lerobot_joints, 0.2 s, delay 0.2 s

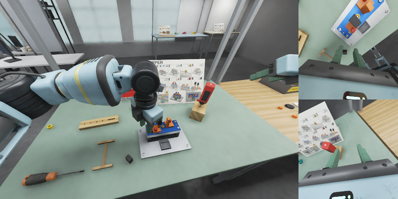R joints 142 79 -91 118 -107 79 -132, 523 -422 313, 71 -10 -70, -15 -99 0, 54. L joints 120 16 -85 104 97 -96 40, 419 12 159, -2 1 -100, -76 -65 0, 32. Torso joints 421. Base. Head 0 40. Camera 191 0 488, 76 0 -64, 0 -100 0
{"right_j1.pos": 142.4, "right_j2.pos": 78.7, "right_j3.pos": -91.4, "right_j4.pos": 118.1, "right_j5.pos": -107.2, "right_j6.pos": 78.8, "right_j7.pos": -131.8, "right_grip.pos": 49, "left_j1.pos": 120.0, "left_j2.pos": 15.9, "left_j3.pos": -84.5, "left_j4.pos": 104.1, "left_j5.pos": 97.2, "left_j6.pos": -96.2, "left_j7.pos": 39.8, "left_grip.pos": 29, "t1.pos": 420.9, "forward.pos": 0.0, "left.pos": 0.0, "turn_left.pos": 0.0, "pan.pos": 0.0, "tilt.pos": 40.1}

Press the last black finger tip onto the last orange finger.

{"right_j1.pos": 142.4, "right_j2.pos": 78.7, "right_j3.pos": -91.5, "right_j4.pos": 118.2, "right_j5.pos": -107.2, "right_j6.pos": 78.8, "right_j7.pos": -131.7, "right_grip.pos": 49, "left_j1.pos": 117.5, "left_j2.pos": 22.0, "left_j3.pos": -83.9, "left_j4.pos": 114.4, "left_j5.pos": 95.4, "left_j6.pos": -96.0, "left_j7.pos": 10.6, "left_grip.pos": 29, "t1.pos": 421.3, "forward.pos": 0.0, "left.pos": 0.0, "turn_left.pos": 0.0, "pan.pos": 0.1, "tilt.pos": 40.2}
